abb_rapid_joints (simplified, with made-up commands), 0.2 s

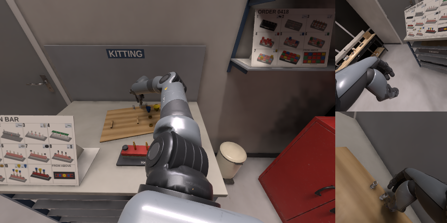R joints 40 95 -73 58 99 -32 28, 456 -820 915, 0 0 -100, 66 -75 0, 28, tips 17 25 123, 25 69 125, 6 69 124, -13 40 66. L joints 76 126 -60 142 105 -51 25, 450 300 1129, 0 0 -100, -96 29 0, 32, tips 17 -22 124, 26 -71 124, 6 -71 124, -13 -40 67. Torso joints 645. Base. Head -77 36. Camera 69 -85 1415, 18 -78 -59, -98 -22 0
T_ROB_R: MoveAbsJ [40.5,95.1,-73.4,57.6,99.1,-31.7,28.3], v10, fine, tool0;
T_ROB_R: g_MoveTo 27.5;
T_ROB_R: Set_thumb [16.7,24.8,123.5];
T_ROB_R: Set_index [25.5,68.6,124.6];
T_ROB_R: Set_middle [5.6,68.9,124.2];
T_ROB_R: Set_ring [-13.1,40.3,66.5];
T_ROB_L: MoveAbsJ [75.5,125.9,-60.2,142.3,105.1,-51.2,24.6], v10, fine, tool0;
T_ROB_L: g_MoveTo 32.2;
T_ROB_L: Set_thumb [16.6,-22.2,123.6];
T_ROB_L: Set_index [25.7,-70.8,124.3];
T_ROB_L: Set_middle [5.6,-71.2,124.1];
T_ROB_L: Set_ring [-13.1,-40.0,66.7];
Set_torso [645.3];
Set_base [0.0,0.0,0.0];
Set_head [-77.3,36.5];

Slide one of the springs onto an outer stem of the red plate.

T_ROB_R: MoveAbsJ [39.7,93.9,-73.7,57.2,98.2,-30.4,29.5], v80, fine, tool0;
T_ROB_R: g_MoveTo 27.7;
T_ROB_R: Set_thumb [16.6,24.8,123.3];
T_ROB_R: Set_index [25.4,68.8,124.6];
T_ROB_R: Set_middle [5.6,69.0,124.3];
T_ROB_R: Set_ring [-13.1,40.8,66.4];
T_ROB_L: MoveAbsJ [75.6,125.9,-60.1,142.4,105.0,-51.2,24.8], v10, fine, tool0;
T_ROB_L: g_MoveTo 32.1;
T_ROB_L: Set_thumb [16.8,-22.0,123.6];
T_ROB_L: Set_index [26.0,-70.7,124.3];
T_ROB_L: Set_middle [5.6,-71.0,124.1];
T_ROB_L: Set_ring [-13.2,-40.1,65.9];
